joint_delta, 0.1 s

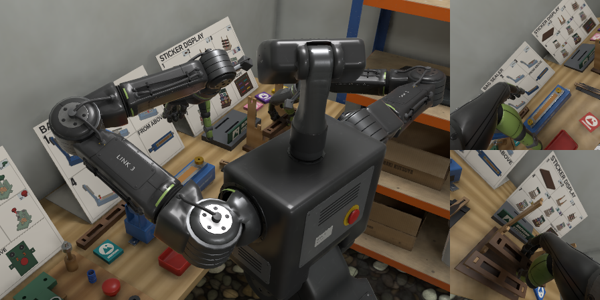R joints 26 90 -34 120 58 -54 29, 429 -416 105, 3 -20 -98, 99 15 0, 24, tips 15 27 124, 24 66 125, 6 66 125, -10 43 56, -22 42 51. L joints 110 17 -74 120 81 -107 100, 361 -4 304, 0 0 -100, -100 0 0, 96, tips 15 12 123, 21 -106 124, 4 -106 125, -13 -107 122, -28 -104 102. Torso joints 380. Base. Camera -399 578 946, 59 -53 -60, -67 -74 0

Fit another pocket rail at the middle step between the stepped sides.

R497498497499493506504485t502521494i498489497m499490497r499500500l500500500 L500500500501500500500500 B500500500
